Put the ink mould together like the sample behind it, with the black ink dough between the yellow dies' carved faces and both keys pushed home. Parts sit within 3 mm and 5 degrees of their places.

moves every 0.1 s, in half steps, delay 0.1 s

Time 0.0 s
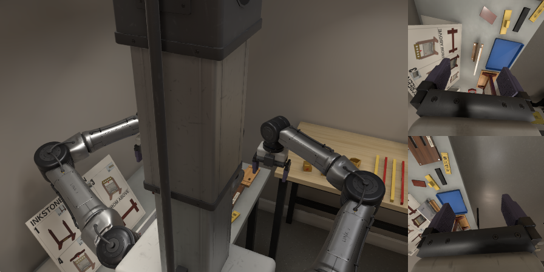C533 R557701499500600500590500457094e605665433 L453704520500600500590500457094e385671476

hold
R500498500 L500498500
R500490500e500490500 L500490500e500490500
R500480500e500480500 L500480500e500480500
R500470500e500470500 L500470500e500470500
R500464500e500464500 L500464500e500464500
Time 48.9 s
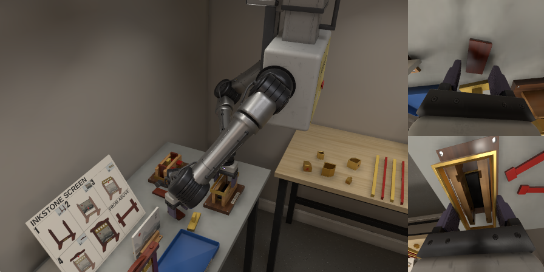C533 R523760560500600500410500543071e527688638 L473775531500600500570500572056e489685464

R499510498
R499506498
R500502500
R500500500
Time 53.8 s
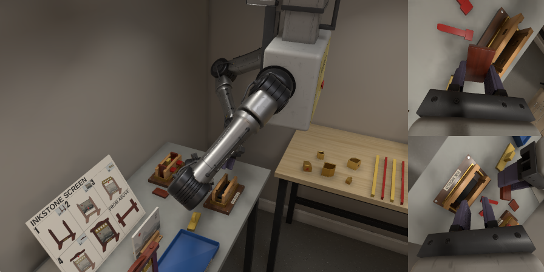C533 R523742564478587456422457454026e523670657 L503754548521587545598480493037e489678454

R501468508485444549500 L567468537544542513500
R500476506489456544500 L556476530537534511500
R502486506494470532500 L538484519526522508500
R499494504496482520500 L523490512517514507500
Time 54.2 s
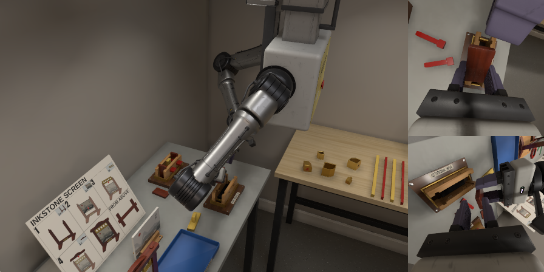C533 R523736565471574439462432437026e526665665 L516748555529573562592496461037e490679454

R498498501497492509500 L510494505
hold
R500500500 L500500500
hold
hold
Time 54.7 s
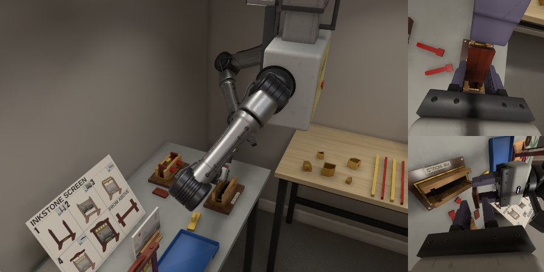C533 R523735566470571436470429436026e528665667 L518747556530571564591500458037e490679455

hold
R495510491
R492520482
R491522478
R491520480499500498474
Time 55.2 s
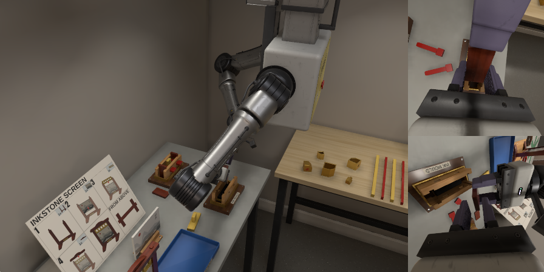C533 R522737564470571436470429436026e527667666 L518747557530571564591500458037e490679455

R494512489
hold
hold
hold
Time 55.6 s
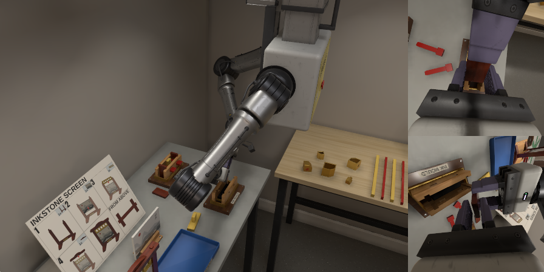C533 R521740561471571436470429436015e527669663 L518747556530571564591500458037e490679454

hold
L500500500500500500517
R500500500
hold
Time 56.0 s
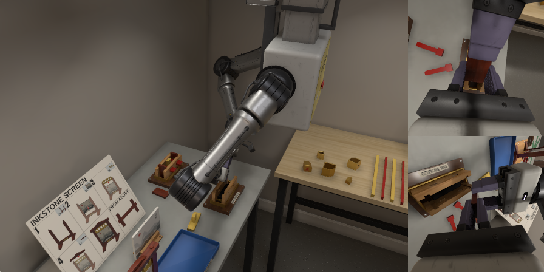C533 R521740561471571436470429436009e527669663 L518747556530571564591500458037e490679455

hold
hold
hold
R500500500502500499500 L499498498
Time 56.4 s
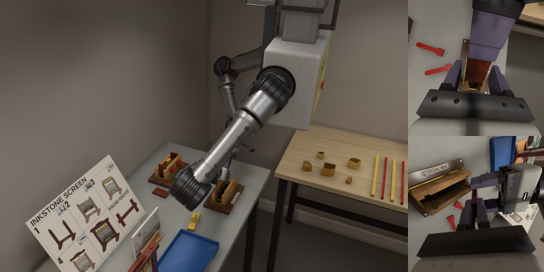C533 R521740561471571436470429436009e527669663 L518747557530571564591500458054e490679455

R503500503508500498500 L494490489
R504500507515500493500 L485480480497498499500
R509500514529500486500 L465480478490490495500
R514500523542500480500e441442448 L444490485480480490503
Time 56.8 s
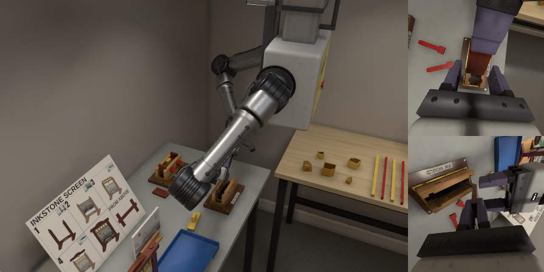C533 R522740562473576441467435431009e524667661 L517745554530571563591499459054e490677453

R520500529553500476500e448452445 L421508496467466483500e475484514
R525502532560500472500e462470447 L403524506458456480500
R523502532558500472500e473488450 L394534516454448481500
R522506529551500475500e477494451 L392538518453444484500
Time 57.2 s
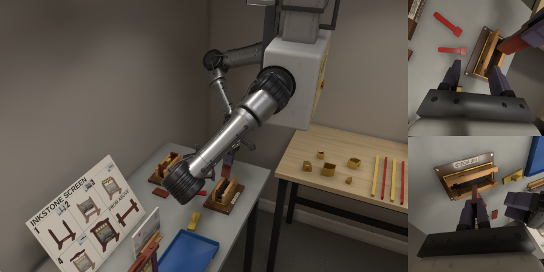C533 R526740568488596475459472413009e513657651 L499747553524583551597481486057e485673455

R518512522538500481500e481496454 L397542521455440485500
R511518513527498487500e488502462 L396544522456438489500
R504520507515500493500e500516481 L396548524458438495500
R503518503506500498500e508524499 L399550525460438499500
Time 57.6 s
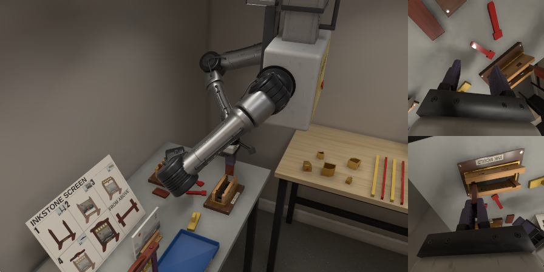C533 R529743572500600499458499409009e510656642 L477756558515594531590474536057e480677468

R501512502 L401554524463436502500
L402554524466438505500
L415552522471446507500
L432548518475456508500
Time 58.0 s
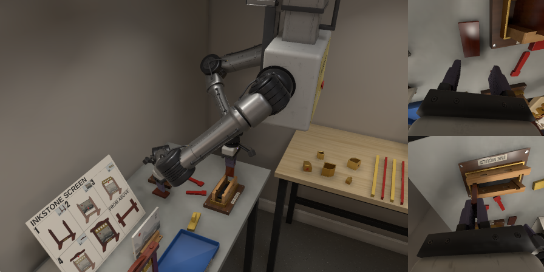C533 R529745572500600500457500410009e511660642 L457767563505599510564489576057e477683487

R502500499 L458538512484470508500
L478528505491484505500
L492516501
hold
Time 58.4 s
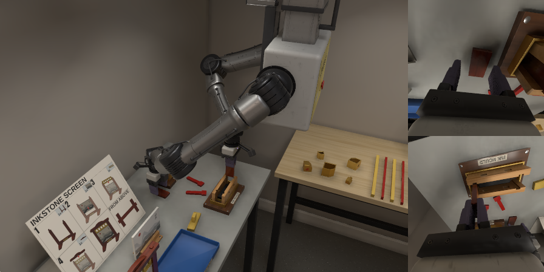C533 R529745572500600500457500410009e511660642 L449774565501600500549500587057e478687500

hold
hold
R500506500
R501512502
R503514501e508516506
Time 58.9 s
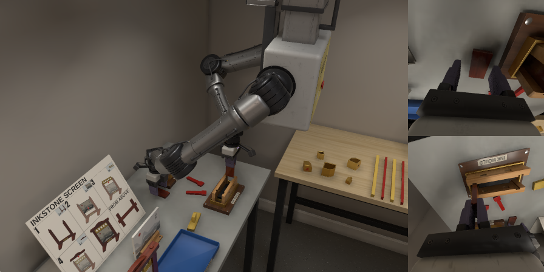C533 R529746572500600500457500410009e511660642 L449774565500600500549500587057e478687501

R500512500499500498500e511518509
R500508500e509514508
Re503504503
hold
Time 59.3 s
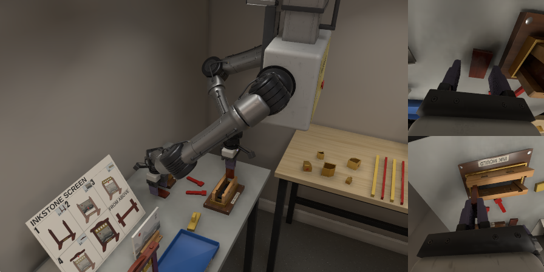C533 R529748573501600500457500410009e513663643 L449774565500600500549500587057e478687501

hold
R499512498
R499526498501500502500e516532503
R501536497e528550510
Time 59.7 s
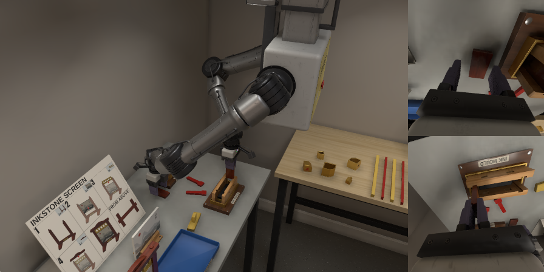C533 R529749573501600500457500410009e513664643 L449774565500600500549500587057e478687501

R502540499e528546508
R500544500e527544506
R498542501e532546506
R500532500e525534505
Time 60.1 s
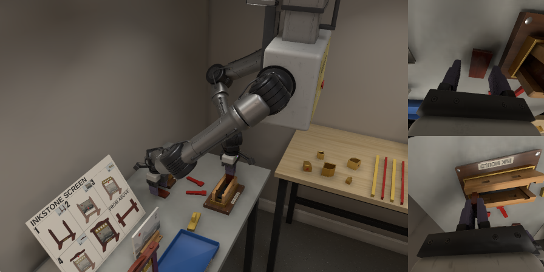C533 R529757572500600500457500410009e518673644 L449774565500600500549500587057e478687501

R500518500e511516501
R498508501
hold
hold
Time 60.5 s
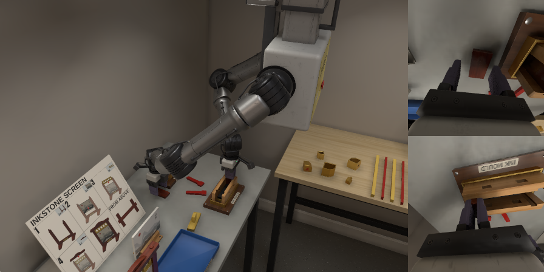C533 R530762572500600500457500410009e521678644 L449774565500600500549500587057e478687501

hold
hold
hold
hold
R500504500500500500512
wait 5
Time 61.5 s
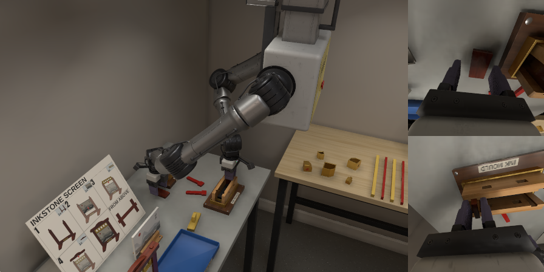C533 R529762572500600500457500410021e522678644 L449775565500600500549500587057e478687501

R500494500 L506500500
R500480500 L518498498
R497462497492500502505 L525502498
R493448492478500509500 L523508499
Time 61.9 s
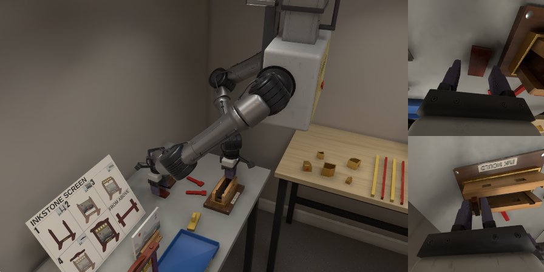C533 R529759572500600500457500410021e521677645 L451774565500600500549500587057e478687500

R488440489464500518500 L515510499
R485436486451500524500
R484438482445500526500
R483440480443500525500
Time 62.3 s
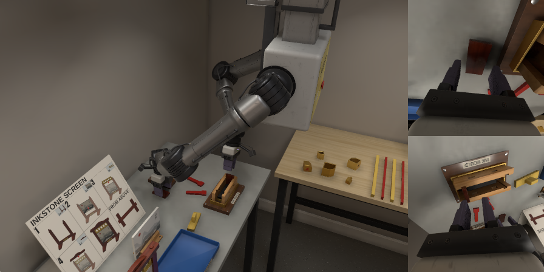C533 R527747569487595472460469414026e525673656 L454776565500600500549500587057e479688499

R484448484447500524500
R487458487454500521500
R491472490466500518500
R496484493477500512500
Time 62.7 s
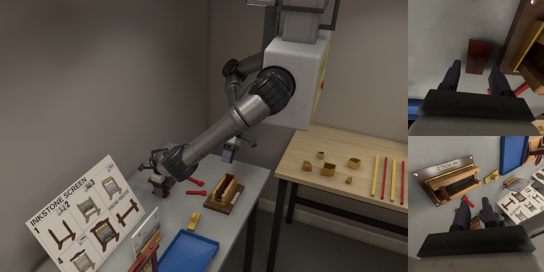C533 R524737566473577442467436431026e538676670 L454776565500600500549500587057e479688499

R499494496487500506500
hold
hold
hold
hold
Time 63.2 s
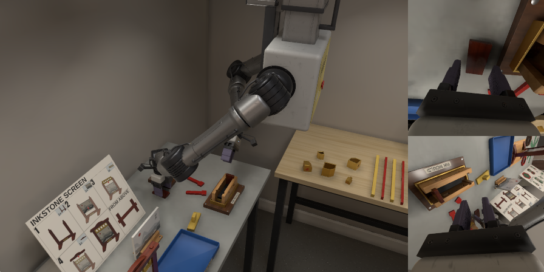C533 R523735566470571436470429436026e543678673 L454776565500600500549500587057e479688499

hold
L500512500
L502522499501500502500
L502528499
L503524501500500500460e505504515
L501514502500500500460
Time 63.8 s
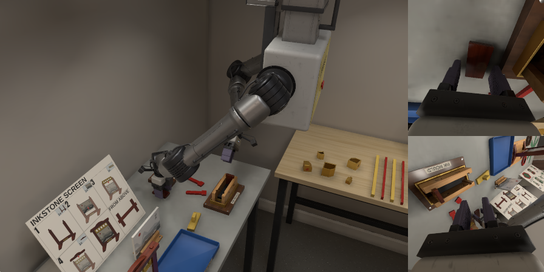C533 R523735566470571436470429436026e543678673 L454779565500600500549500587057e481690500

L498502501500500500460
hold
L499500498500500500460
L500500500500500500460
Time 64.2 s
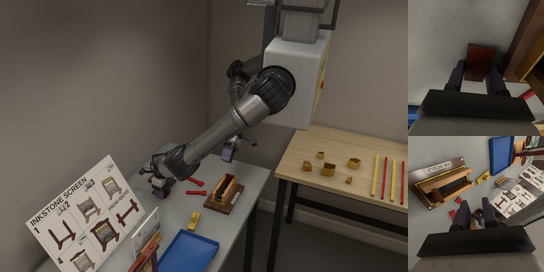C533 R523735566470571436470429436026e543678673 L454781565500600500549500587041e481690502

hold
hold
L500498500
L502488499
L506472500502504499500
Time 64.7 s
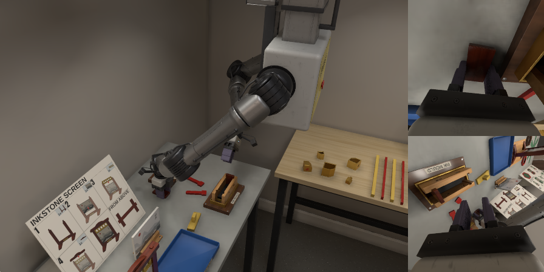C533 R523735566470571436470429436026e543678673 L454781565500600500549500587037e481690502

L527452498510518497500
L551440494517534494500
L572440489525548492500
L587446488529556493500
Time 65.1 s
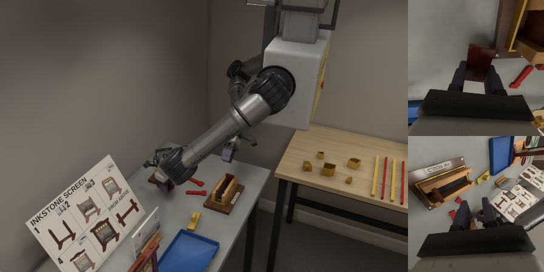C533 R523735566470571436470429436026e543678673 L461770564503600508563492577037e479687493

L595452488534562495500e504476421
L597456489537562498500e506476429
L597460489539562502500
L599462488540560506500
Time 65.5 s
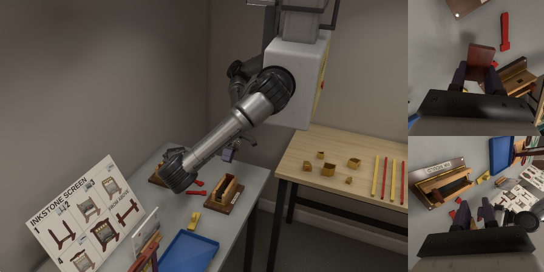C533 R523735566470571436470429436026e543678673 L480760561512595529588476540037e479682476

L599464488543560509500
L597466487544558513500
L595468488545556515500
L593470488544550517500
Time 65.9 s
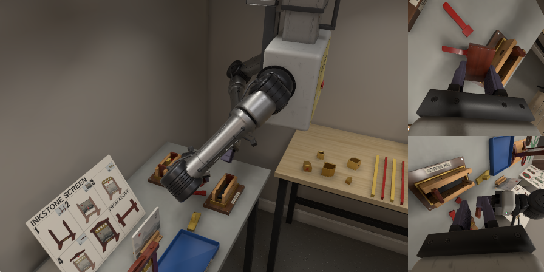C533 R523735566470571436470429436026e543678673 L500753559522584549597479493037e483679464

L581474490539542517500
L566480491532534515500
R498500501 L544486494522524510500
L528492495515514506500
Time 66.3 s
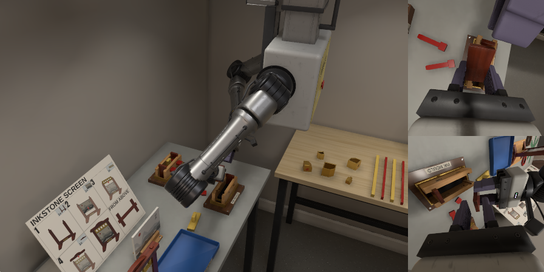C533 R523735566470571436470429436026e543678673 L516748557529573562592496461037e487678457

L512496498508506504500
L504498499503502501500
hold
hold
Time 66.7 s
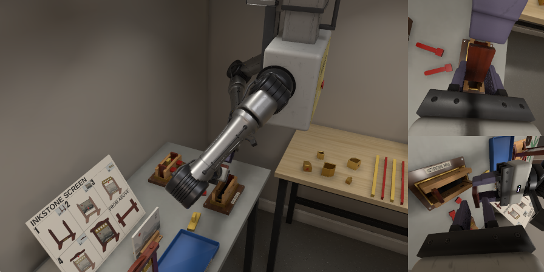C533 R523735566470571436470429436026e543678673 L519747556530570564590500457037e488678456

hold
hold
R497510490
R492518484499500498500
R491522478
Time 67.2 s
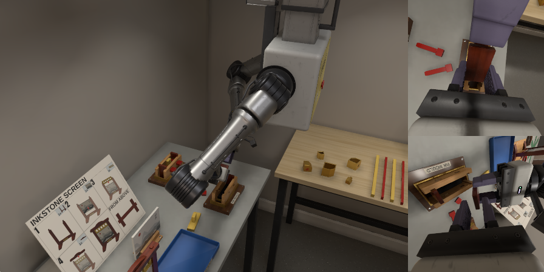C533 R523737565470571436470429436026e543679672 L519747556530570564590500457037e488677456

R492518484498502501474 L500500500
R497512490
R501504497500500500500
hold
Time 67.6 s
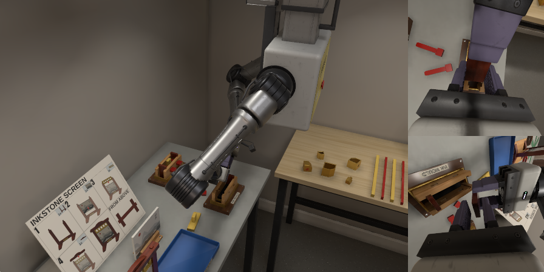C533 R522740562470570436469429437026e543682669 L519747556530570564590500457037e488677456

hold
hold
hold
hold
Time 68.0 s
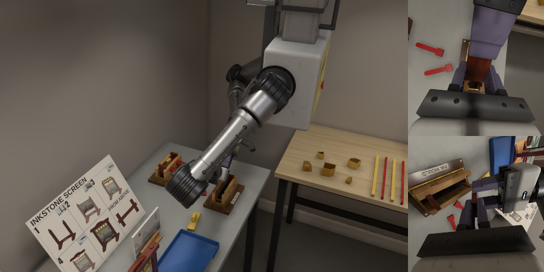C533 R522740562470570436470429436009e542682669 L519747556530570564590500457037e488678456

L500500500500500500517
hold
hold
hold
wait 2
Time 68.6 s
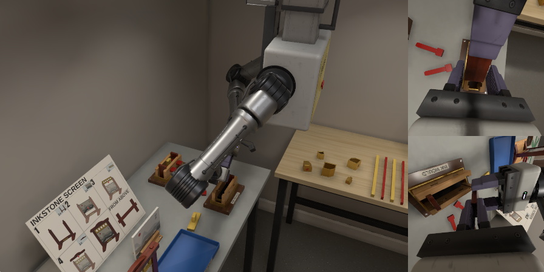C533 R522740562470570436470429436009e542682669 L519747556530570564590500457051e488678456

R499500498502500499500 L499498498
R498500494507500496500 L495492491
R496500487515500493500 L490484482
R492498475529500486500 L476480464490498503500
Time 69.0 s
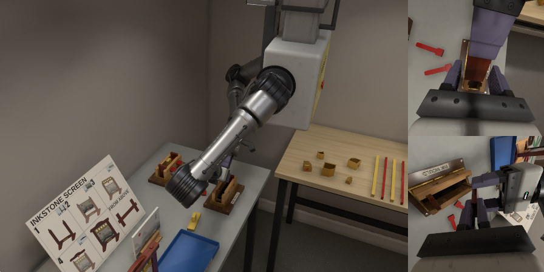C533 R522740562471572437469431435009e541681668 L518747556530570564590500457054e488677455

R489498468544500479500 L464484447481496506477
R487498460555500476500 L448504431466494511500
R488500458558500472500 L441526423456492514500e492468484
R491502461556498473500 L437544424449490517500
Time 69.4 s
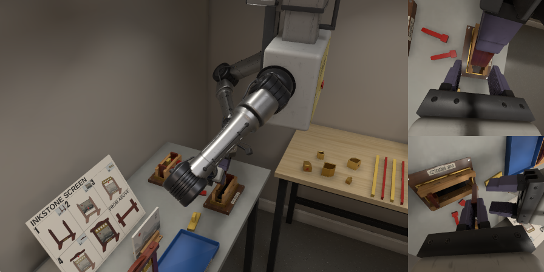C533 R520740555481590460461455419009e523674652 L511744546525579555592498460054e487669449

R493506465551498475500 L436552426447490519500
R496514474540500481500 L438556434447490519500
R496520482526500489500 L444560438452490520500
R498522492513500496500 L455558452459492518500
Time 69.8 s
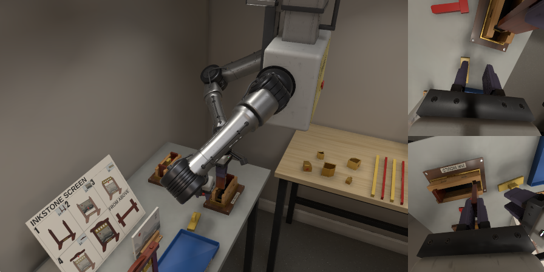C533 R518741548498600494457494410009e511668628 L498754530511596524595497467031e485667450

R499520498 L465552463469492514500
L478540478480496509500
L489528487489498506500
R500500500 L496514495
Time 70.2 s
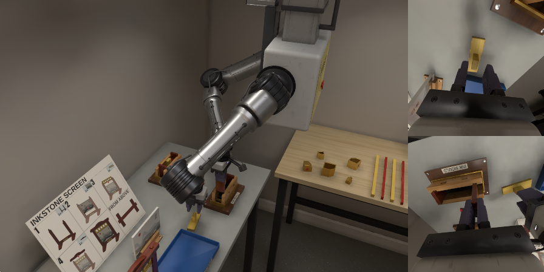C533 R518745547500600500457500410009e511669623 L490765522501600502596500473031e485672454

L499506498
hold
hold
hold
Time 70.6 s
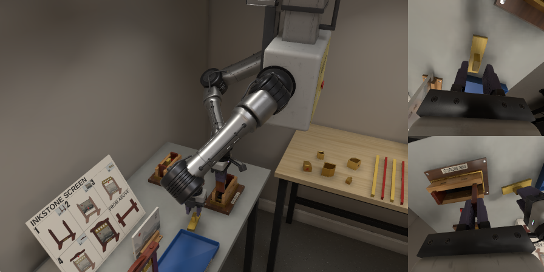C533 R518745547500600500457500410009e511669623 L490767521500600500596500473031e485673455

R500506500
R500512500499500498500
R500514500
R500512500
R500508500
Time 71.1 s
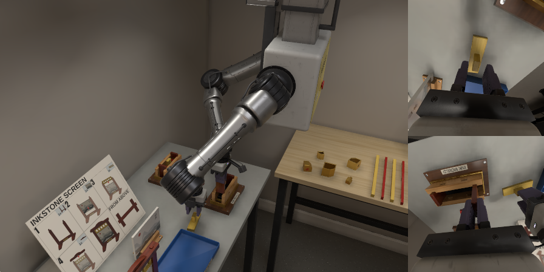C533 R518747547501600500457500410009e511671623 L490767521500600500596500473031e485673455

hold
hold
hold
R500512500501498502500
R500526500
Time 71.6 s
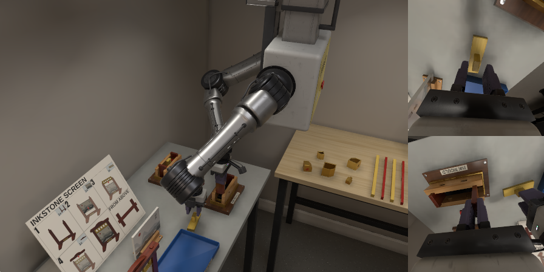C533 R518748547501600500457500410009e512671623 L490767521500600500596501473031e485673455

R500536500
R500540500e521534499
R500542500e528544503
R500542500e526540502
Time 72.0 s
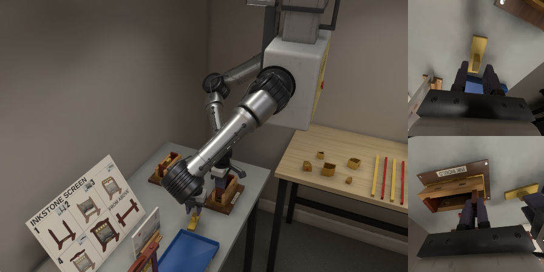C533 R518755547500600500458500409009e514675622 L490767521500600500596501473031e485673455

R500532500
R500520500
R500508500
L500500500
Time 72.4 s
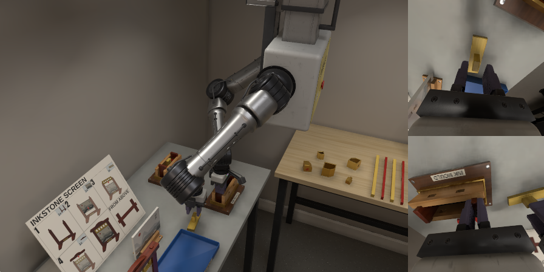C533 R518761547500600500458500409009e518681622 L490767522500600500596500473031e485673455

hold
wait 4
R500506500500500500512 L500510500
L500522500499500498500
L502526499
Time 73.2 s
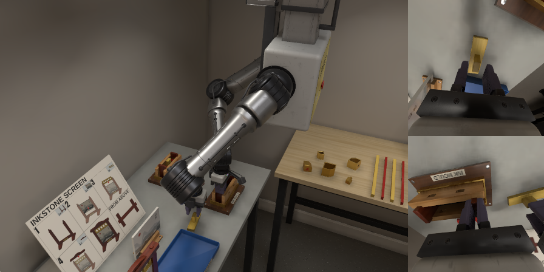C533 R518761547500600500458500409009e518681622 L490768522500600500596500473031e485673455

L500524500500500500468
R500500500 L500514500
hold
hold
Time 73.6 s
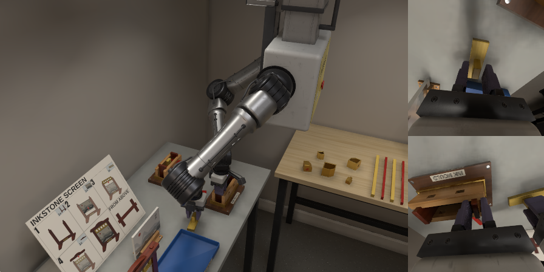C533 R518762547500600500458500409021e518681621 L490772522500600500596500473025e485676457

hold
hold
R500498500
R500486500
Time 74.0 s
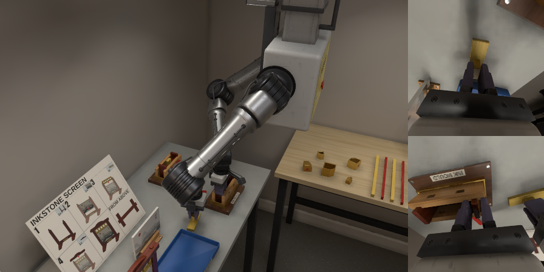C533 R518762547500600500458500409021e518681622 L490772522500600500596500473013e485676457

R499472503500500500525 L500498500
R492466513500502500500 L500486500
R483468531500504500500 L501468502
R467486559500508500500 L508442510500502500500
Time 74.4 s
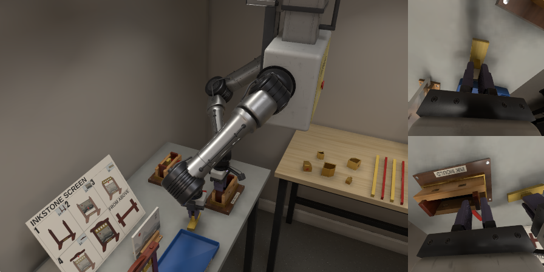C533 R517756549500600500457500410024e516679624 L490770522500600500596500473013e485675457

R453502583500512500500 L518420523e485470492
R448520599500514500500 L533410544500504500500
R445530602500514500500 L549416560499508498500
R448546599500514500500 L564432574499510498500
